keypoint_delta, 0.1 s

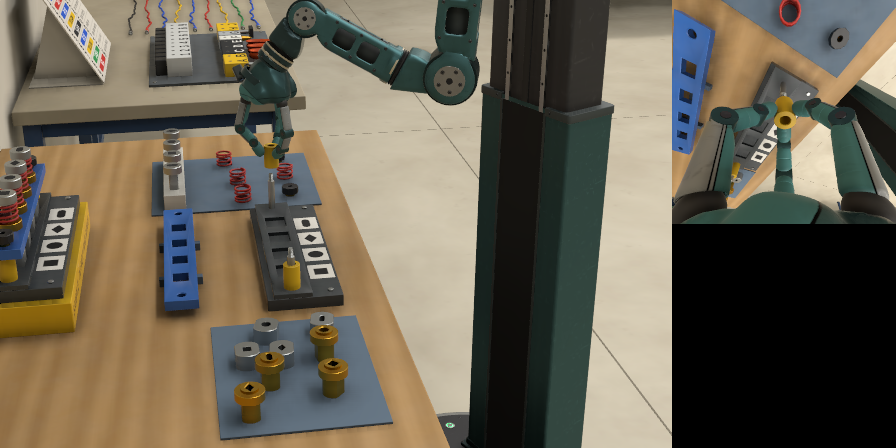R -125 644 1822, 0 100 0, 99 0 14, 21, tips 0 -18 151, 17 10 151, -16 9 151. Base. Camera 1627, -1 40 92, 100 1 0

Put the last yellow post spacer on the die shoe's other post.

R499505500514499502485500498t500507496i491494495m511494494
